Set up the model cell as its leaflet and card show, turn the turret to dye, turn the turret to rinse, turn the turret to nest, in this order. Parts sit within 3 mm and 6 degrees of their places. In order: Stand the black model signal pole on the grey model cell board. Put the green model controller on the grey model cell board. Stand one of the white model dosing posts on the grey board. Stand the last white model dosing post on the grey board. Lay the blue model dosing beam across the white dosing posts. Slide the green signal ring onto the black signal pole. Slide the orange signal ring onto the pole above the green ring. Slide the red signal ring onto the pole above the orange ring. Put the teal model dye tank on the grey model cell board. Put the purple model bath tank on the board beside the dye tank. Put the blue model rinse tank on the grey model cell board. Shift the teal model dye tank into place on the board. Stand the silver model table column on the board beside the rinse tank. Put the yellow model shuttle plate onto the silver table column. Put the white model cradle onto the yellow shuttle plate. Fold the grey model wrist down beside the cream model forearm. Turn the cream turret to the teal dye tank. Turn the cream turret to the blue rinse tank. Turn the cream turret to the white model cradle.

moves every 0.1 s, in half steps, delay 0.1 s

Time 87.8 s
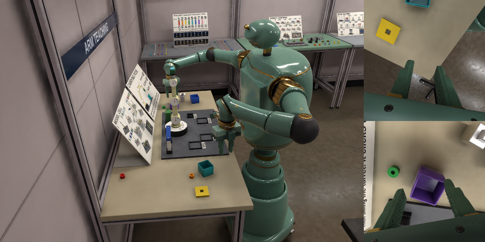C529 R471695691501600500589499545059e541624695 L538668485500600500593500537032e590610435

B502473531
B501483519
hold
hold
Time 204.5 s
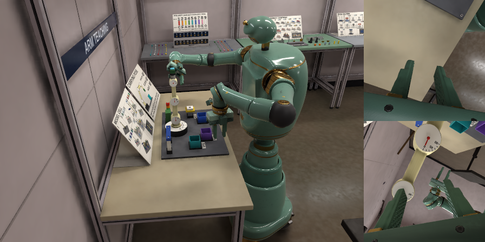C529 R485639619506531405579556524060e542637707 L534668515500600500596500526032e580610460

R485446481470510434500
R487450481473506439500
R490464486479504454500
R494476492486502470500
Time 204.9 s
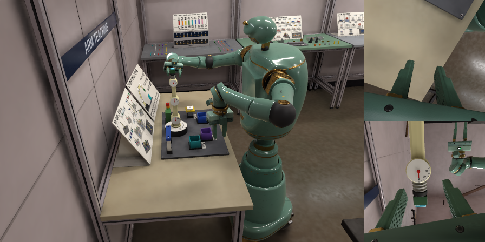C529 R482628614507508401599514508055e540640703 L534668515500600500596500526032e580610460

R497488497494502486500
hold
hold
R501500496
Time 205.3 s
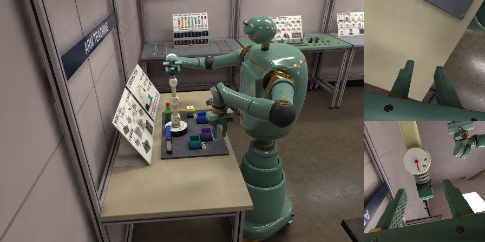C529 R480625613506501400600500506055e539641702 L534668515500600500596500526032e580610460

R499502489
R499502477
R500502466
R502502459
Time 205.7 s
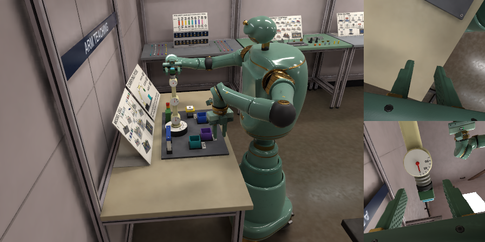C529 R480625610506501400600500506055e538641700 L534668515500600500596500526032e580610460

R504500455
R502500459
R503500463
R503498476
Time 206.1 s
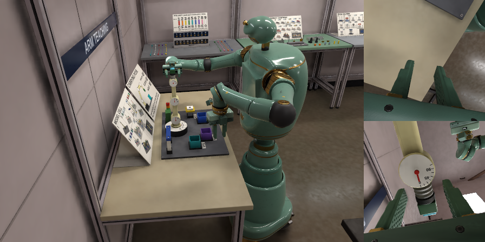C529 R480626601506501400600500506055e535642696 L534668515500600500596500526032e580610460

R502498488
hold
hold
R502498501498500499462
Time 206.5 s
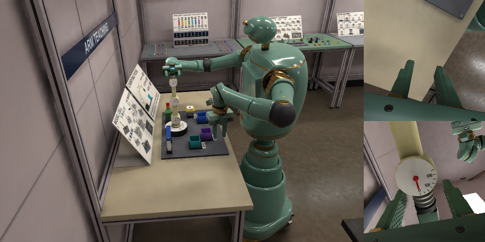C529 R481626597506501400600500506055e534642694 L534668515500600500596500526032e580610460

hold
hold
R500500500
hold
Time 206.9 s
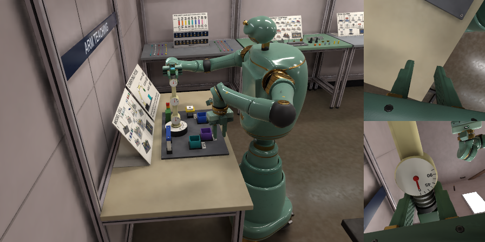C529 R481625597506500400600500506029e534643694 L534668515500600500596500526032e580610460

hold
R508500500500500506500
R516500501499500516500
R531504501499500529500
R546506502498500541500
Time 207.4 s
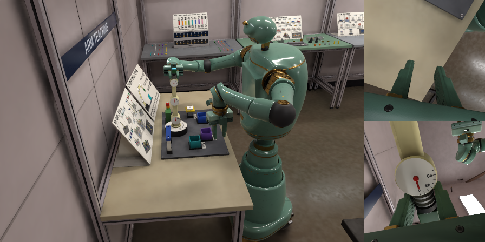C529 R483626597505500400599509505029e535643695 L534668515500600500596500526032e580610460

R556510503497500549500
R561514505497500556500
R563518505498500560500
R561520505497498562500
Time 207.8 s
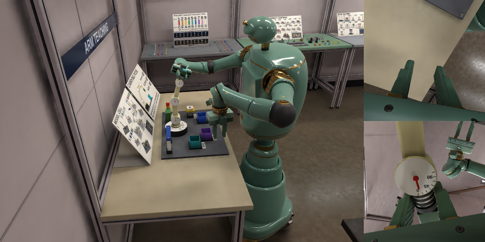C529 R495628598505500400588547504029e541648700 L534668515500600500596500526032e580610460

R559522506497498562500
R557524505496500560500
R555528505496500560500
R553532504496500560500
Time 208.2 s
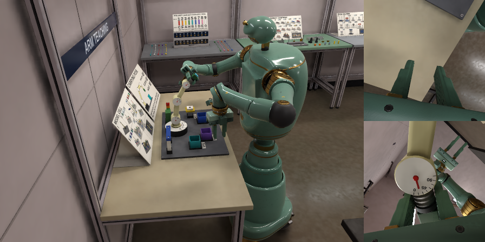C529 R507634599505500400558582504029e549653705 L534668515500600500596500526032e580610459

R549536505496500560500
R545538504496500560500
R541540502496500560500
R537542501496500560500
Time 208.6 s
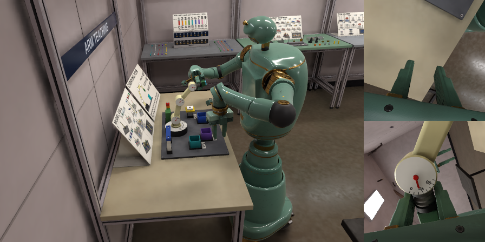C529 R517642600505501400515599501029e558660708 L534668515500600500596500526032e580610460

R535544501496500560500
R531546501496500560500
R527546502496500560500
R523546501496500560500
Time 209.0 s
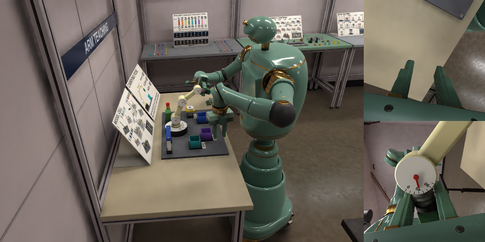C529 R524652600505500400469595499029e567666708 L534668515500600500596500526032e580610460

R521548500497500562500
R517548499498498560500
R513548500498498560500
R508546500496500560500
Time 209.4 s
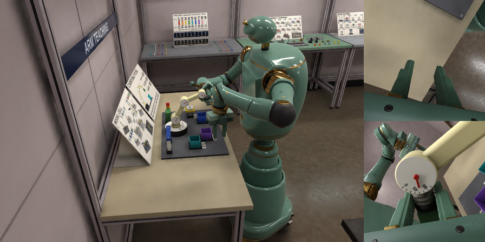C529 R528662600505500400430571496029e574671706 L534668515500600500596500526032e580610460

R506540500497500556500
R504534499498500546500
R504524499498500533500
R502514501500500521500
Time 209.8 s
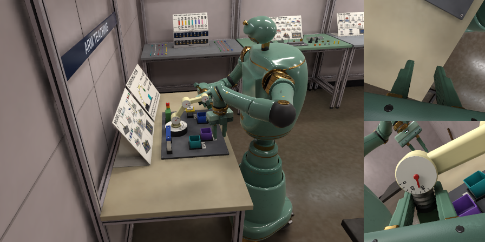C529 R529670600505500400408540495029e579675704 L534668515500600500596500526032e580610460

R502506501501500511500
hold
hold
hold
R500494500500500494500
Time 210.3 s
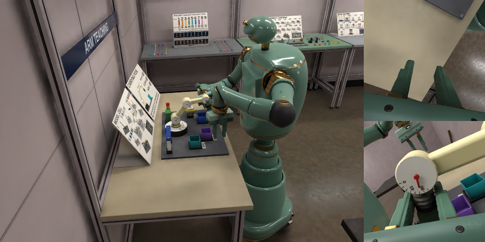C529 R529672600505500400406533495029e580676703 L534668515500600500596500526032e580610460

R500486500500500487500
R496472501501500475500
R494464500502500467500
R494468500501500469500
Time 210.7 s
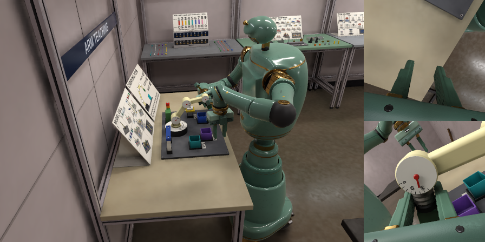C529 R529669600505500400410543495029e579675704 L534668515500600500596500526032e580610460

R496478501500500481500
R502500501499500504500
R508524500497500529500
R512544502498500546500
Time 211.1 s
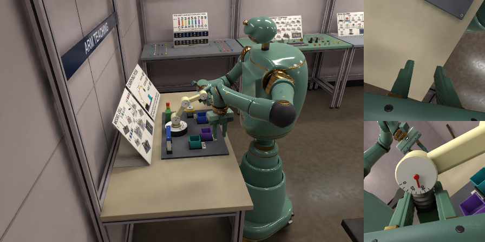C529 R528665600505500400416554496029e577673705 L534668515500600500596500526032e580610460

R513552500497500556500
R510552501498500554500
R506546500498500547500
R504532501499500535500
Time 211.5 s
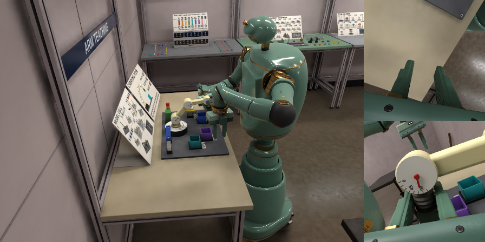C529 R530675600505500400402519495029e582677702 L534668515500600500596500526032e580610460

R502520501500500521500
R502508501501500511500
R502502501
hold
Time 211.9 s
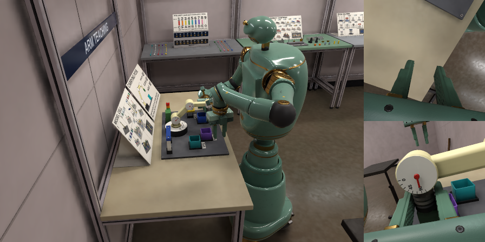C529 R530681600506500400400500494029e584679700 L534668515500600500596500526032e580610460

hold
R502498501500500500527
hold
hold
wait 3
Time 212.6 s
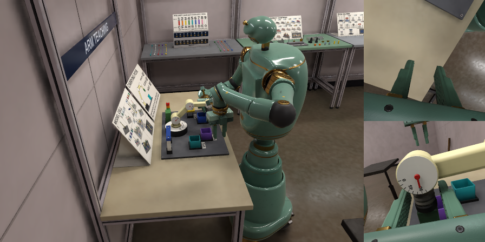C529 R531680600506500400400500494056e584679700 L534668515500600500596500526032e580610460

R499500502
hold
R500500506
R501498517
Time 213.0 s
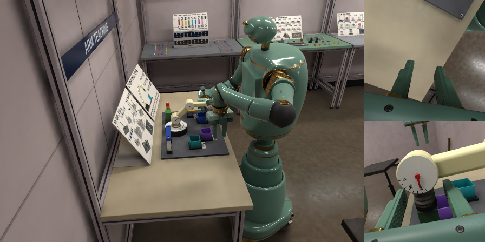C529 R530681601506500400400500494056e584679701 L534668515500600500596500526032e580610460

R500498534503500499500
R499496550
R500488554509500490500
R505478544521502479500
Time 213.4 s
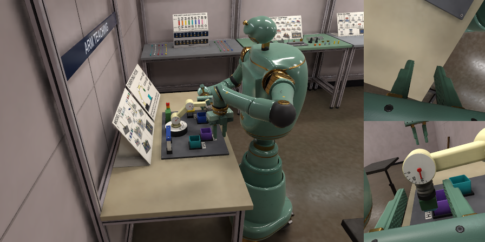C529 R530680609505502400400502495056e586676705 L534668515500600500596500526032e580610460

R508468528532504470500
R508464513541506465500
R505464506546510460500
R502468501549514459500
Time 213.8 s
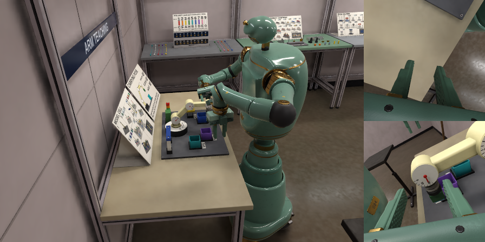C529 R531673615505527404403526502056e582662717 L534668515500600500596500526032e580610460

R498472499548518461500
R496476499546522462500e436470490
R492478498547526464500e429482478
R491480495546530466500
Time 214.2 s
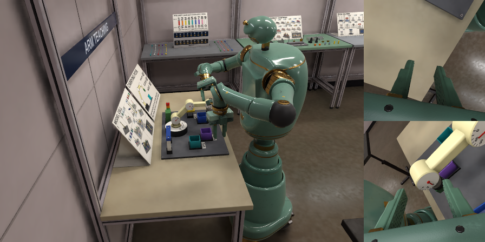C529 R530667615504558419416547529056e569651719 L534668515500600500596500526032e580610460

R490482493548532469503
R488486492546534473500
R485488489545536476495
R483490488546538479500
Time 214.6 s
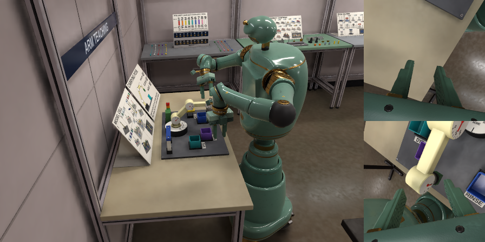C529 R528664613502582443439546564058e550646710 L534668515500600500596500526032e580610460

R480492485546540481500
R478494483545542485500
R477498480545542489500
R474504477544542493500
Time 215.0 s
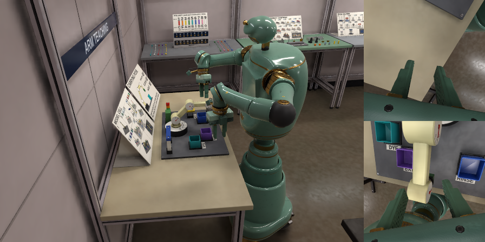C529 R523663610501596474469525592054e532635694 L534668515500600500596500526032e580610460

R476514478537536497500
R481526481528526498500
R487538489517516499500
R495544496
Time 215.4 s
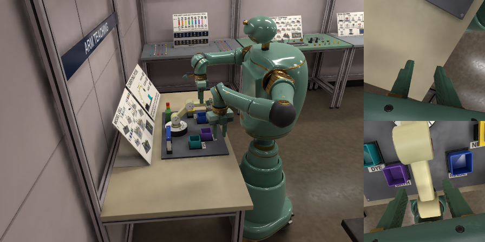C529 R517667605500600499493501600054e523627677 L534668515500600500596500526032e580610460

R500540500
R502528501499500502500
R502516501
R501506498
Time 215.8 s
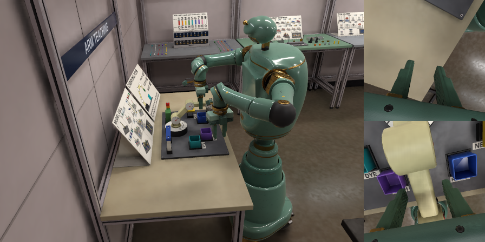C529 R517675605500600501494499600054e523630676 L534668515500600500596500526032e580610460

hold
hold
hold
R497498503500500500475
R493496502
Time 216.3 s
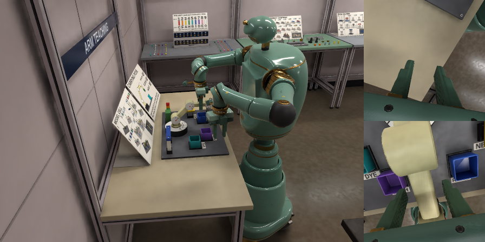C529 R517675605500600500494500600054e523631676 L534668515500600500596500526032e580610460

R493496496500504500500
R497498489500510500500
R499498477500520500500
R499498464498530499500
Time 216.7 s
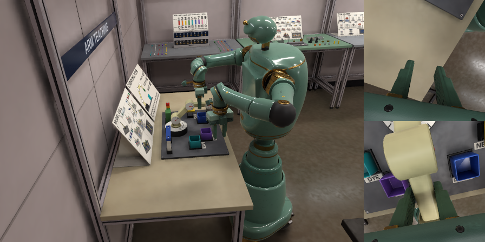C529 R516675603500600501500499600030e523631675 L534668515500600500596500526032e580610460

R494500452498538499500e491502455
R490500446500544500500e490498446
R486498445500546500500e490492444
R481498446500546500500e494492446
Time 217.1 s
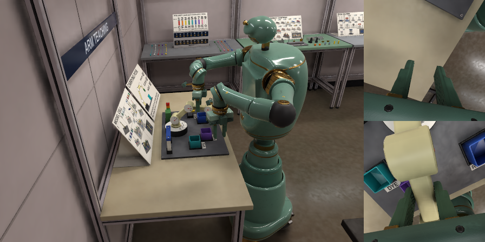C529 R514675593500600500530500595029e521631665 L534668515500600500596500526032e580610460

R476498449500548500500e498494447
R471500451500548500500e499490451
R466500454497546501500e499492451
R465500458499544502500e501492456
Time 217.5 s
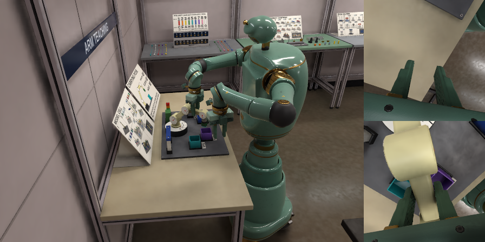C529 R508675582500600501562499579029e520629653 L534668515500600500596500526032e580610460

R467498464500540500500e502488461
R471498472500534500500e502490467
R479498481497524501500
R487500489497514501500
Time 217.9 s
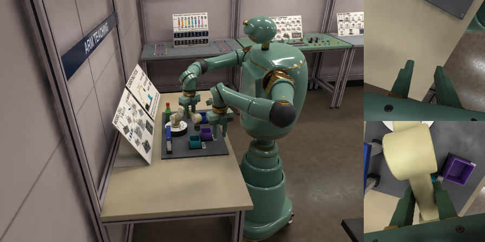C529 R501675574500600501582499558029e520627644 L534668515500600500596500526032e580610460

R493500496
R500498500500502500513
R502498501
hold
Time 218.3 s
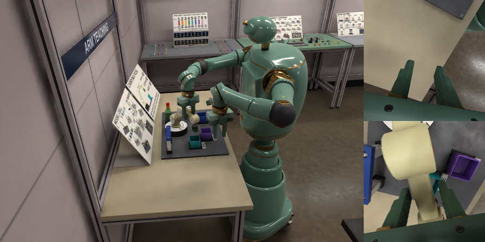C529 R500675573500600500584500554042e520627642 L534668515500600500596500526032e580611460

hold
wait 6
R499500502500500500487
R501500504500498500500
R506500508500494500500
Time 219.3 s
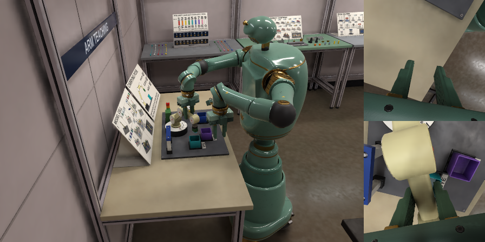C529 R500675574500600500584500554029e520627642 L534668515500600500596500526032e580611460

R513498511499488502500
R523498520499476502500
R533498529500464500500
R538498539500456500500
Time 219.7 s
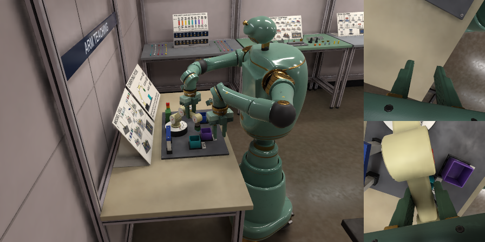C529 R503675577499600500576501566029e520627646 L534668515500600500596500526032e580611460

R539500548502452501500
R536500553502450501500
R533498556501448498500
R528498559501448498500
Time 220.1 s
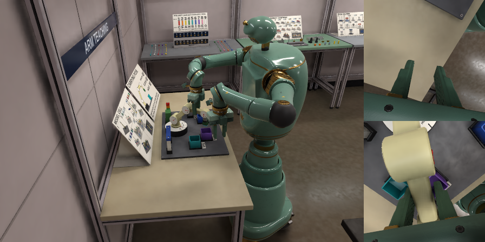C529 R511675587499600500547501588029e519626657 L534668515500600500596500526032e580611459

R521500561500448500500
R514500561502448501500
R510500562502448501500
R503500564500450500500
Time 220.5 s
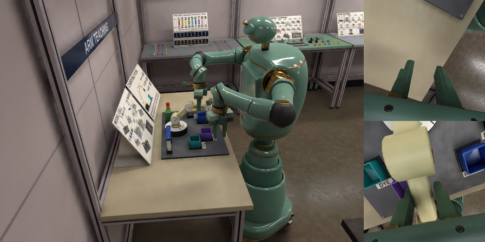C529 R515675601499600500508500600029e521623671 L534668515500600500596500526032e580611459

R495498563501450498500
R489498562502448501500
R483498560502450501500
R481500553500454500500
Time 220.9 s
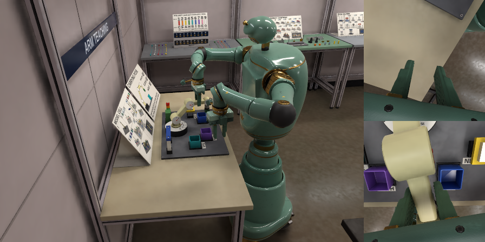C529 R514675614499600500470500595029e524619684 L534668515500600500596500526032e580611459

R482500545500460500500
R486500531502472501500
R490498518500484500500
R495498509500492500500
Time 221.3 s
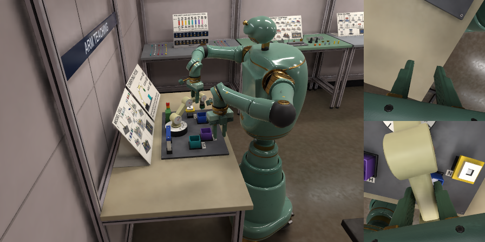C529 R510675623500600500446500584029e528616692 L534668515500600500596500526032e580611460

R499498504500498500513
hold
hold
hold
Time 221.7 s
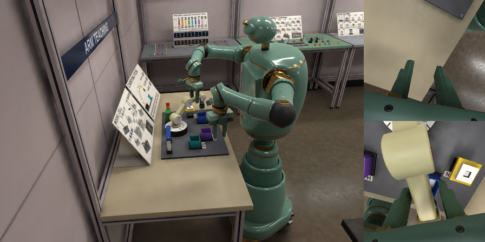C529 R510675623500600500445500583042e529616693 L534668515500600500596500526032e580611460

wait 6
R503500499500502500487
R503500497
R499498502500498500500
R493498510500490500500
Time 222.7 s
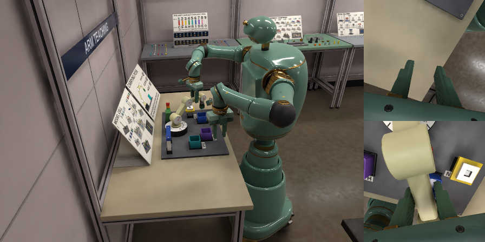C529 R510675623500600500445500584029e528616693 L534668515500600500596500526032e580611460

R483500520500480500500
R476500528502470501500
R466498533500460500500
R461498536500456500500
